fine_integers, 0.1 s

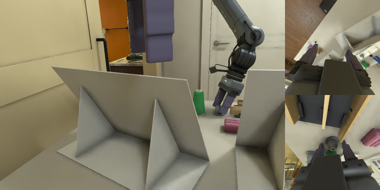R -67 -453 29, 37 -6 -93, 16 99 0, 58. L 319 -26 330, 0 0 -100, 0 -100 0, 94. Base. Camera 382 242 355, -18 -93 -31, -98 21 -6
-6703,-45272,2854,2254,27477,-388,5849,31926,-2572,33030,-31409,1,11,9400,0,0,0

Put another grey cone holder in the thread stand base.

-6758,-45288,2417,2255,27497,-409,5849,31931,-2575,33024,-31412,0,8,9400,-14,5,-3
